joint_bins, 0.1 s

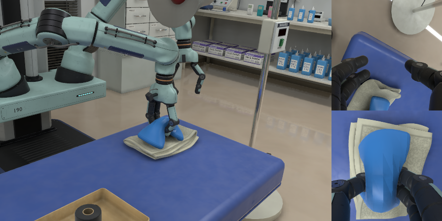R joints -13 72 38 60 -82 91 -151, 657 117 63, -1 0 -100, -100 1 1, 9, tips 0 -28 177, 15 3 178, -15 4 179. L joints 27 19 17 111 -47 47 -147, 560 379 135, 19 -1 -98, 81 57 15, 70, tips 0 47 176, 15 -45 178, -15 -45 178. Torso joints 153. Camera 1395 -732 569, -60 71 -36, 74 66 7

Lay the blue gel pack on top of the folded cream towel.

128 128 128 128 128 128 128 0 128 128 128 128 128 128 128 128 128 128 128 128 128 128 128 128 116 128 128 128 128 128 128 128 128 128 128
